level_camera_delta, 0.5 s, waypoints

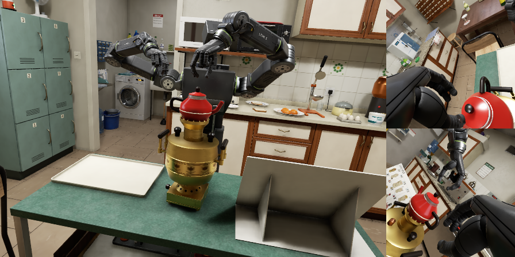R -116 72 967, 20 90 -39, 47 -44 -77, 22, tips 12 22 104, 20 57 105, 5 57 105, -8 34 55, -18 32 50. L 33 53 814, -3 100 -1, 88 3 48, 30, tips 13 -18 104, 20 -61 105, 5 -60 105, -8 -34 54, -19 -34 48. Base. Camera 532, 2 29 96, 100 -8 0

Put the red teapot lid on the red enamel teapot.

R473517534507498501501i500500500m500500500r500500499l500500499 L628506518490488515501t500500500i500500500m501499500r500500501l501501501 B500500500
